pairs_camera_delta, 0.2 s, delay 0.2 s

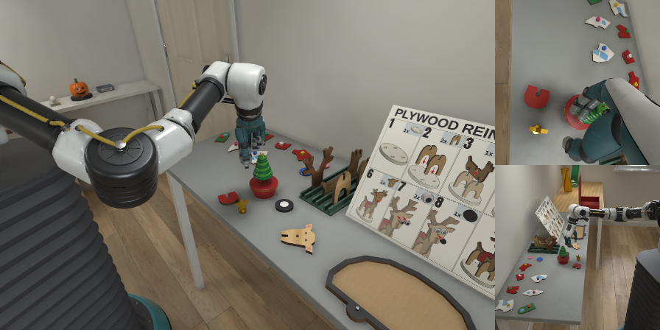R -4 -11 768, 6 97 24, -1 -24 97, 32, tips 15 23 125, 24 70 125, 6 70 126, -10 40 66, -21 39 59. Base. Camera 1297, -8 -87 -50

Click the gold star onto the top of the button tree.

position x=-13 y=+45 z=+1 rotation rx=+4.5 ry=-16.5 rz=-4.7 grip=-1 thumb thumb_x=+0 thumb_y=-1 thumb_z=+0 index index_x=+0 index_y=+0 index_z=+0 middle middle_x=+0 middle_y=+1 middle_z=+0 ring ring_x=+0 ring_y=+0 ring_z=-1 little little_x=-1 little_y=+0 little_z=+0 | base forward=+0 left=+0 turn_left=+0.0
